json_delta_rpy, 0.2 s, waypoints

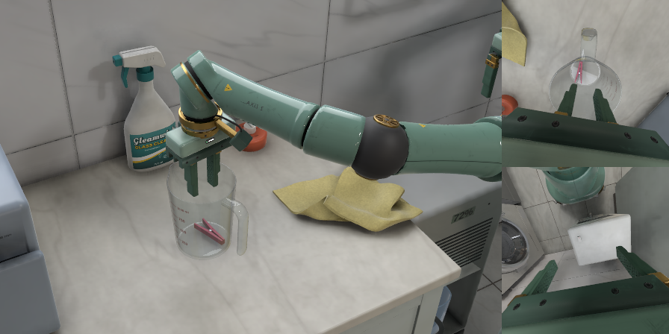R 377 6 935, 0 0 -100, 0 100 0, 110. L 385 716 941, 0 1 -100, -17 98 1, 32. Camera -478 1116 1750, 67 -39 -63, -49 -87 1

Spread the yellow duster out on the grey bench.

{"right": {"position": {"x": -0.1, "y": -0.2, "z": 0.0}}, "left": {"position": {"x": 0.2, "y": -5.4, "z": 46.5}, "rotation": {"roll": 0.1, "pitch": 0.0, "yaw": 0.0}, "grip": 0.32}}
